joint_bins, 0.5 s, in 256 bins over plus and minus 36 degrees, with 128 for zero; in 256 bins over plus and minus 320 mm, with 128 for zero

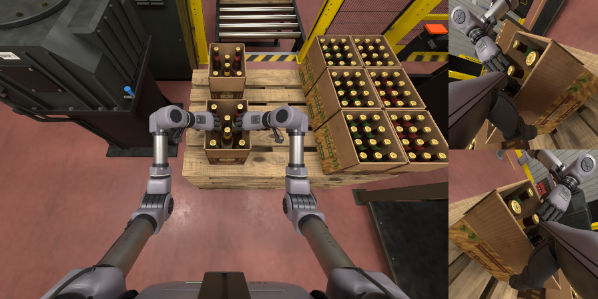R joints 26 6 85 -137 88 88, 572 -113 777, 41 0 -91, 0 100 0, 62, tips 15 8 124, 24 85 125, 5 86 126, -14 86 122, -36 86 110. L joints 27 2 85 -141 88 88, 571 80 777, 42 0 -91, 1 100 0, 63, tips 15 -8 124, 24 -85 126, 5 -86 126, -14 -85 122, -36 -86 110. Torso joints 312. Base. Head 0 69. Camera 216 0 1399, 36 0 -93, 0 -100 0

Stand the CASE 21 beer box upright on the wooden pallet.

143 130 142 130 150 147 166 128 128 128 128 128 128 128 128 128 128 128 128 128 128 128 143 128 143 129 152 146 167 128 128 128 128 128 128 128 128 128 128 128 128 128 128 128 128 128 128 128 128 128
